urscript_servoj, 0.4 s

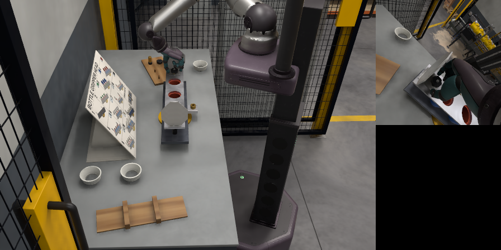R joints 41 81 60 94 -74 96 -168, 436 -79 149, -1 0 -100, -82 -58 1, 28, tips 15 17 124, 15 77 125, 6 43 74, -10 40 66, -21 39 60. Torso joints 864. Base. Camera -146 1282 1033, 27 -72 -63, -93 -36 0
servoj([0.7206, 1.4182, 1.0481, 1.6452, -1.2919, 1.6783, -2.9407])
rq_move(181)
set_thumb([0.015, 0.017, 0.124])
set_index([0.015, 0.077, 0.125])
set_middle([0.006, 0.043, 0.074])
set_ring([-0.010, 0.040, 0.066])
set_little([-0.021, 0.039, 0.060])
set_torso([0.864])
set_base([0.000, 0.000, 0.0000])

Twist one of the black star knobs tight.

servoj([0.7158, 1.4141, 1.0461, 1.6515, -1.2996, 1.6772, -2.9515])
rq_move(200)
set_thumb([0.015, 0.022, 0.124])
set_index([0.015, 0.072, 0.125])
set_little([-0.021, 0.039, 0.059])
set_base([0.000, 0.000, -0.0001])
